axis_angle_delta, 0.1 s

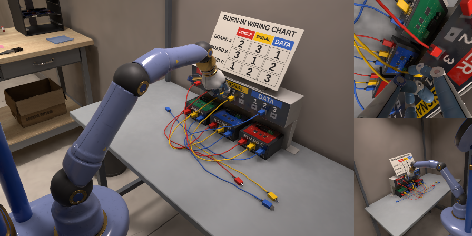R 720 24 1027, 52 0 -85, 85 0 52, 15, tips 0 28 100, 7 -7 138, -7 -6 137. Base. Camera -133 -618 1569, 59 61 -53, 73 -68 3

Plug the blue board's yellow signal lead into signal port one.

position: 0.6 -0.1 -0.1; rotation: -0.05 -0.99 -0.09 0.3; gripper: 1.2; thumb: 0.0 0.0 0.0; index: -1.4 0.6 -0.5; middle: 1.4 0.7 -0.5
base: 0.0 0.0 0.0
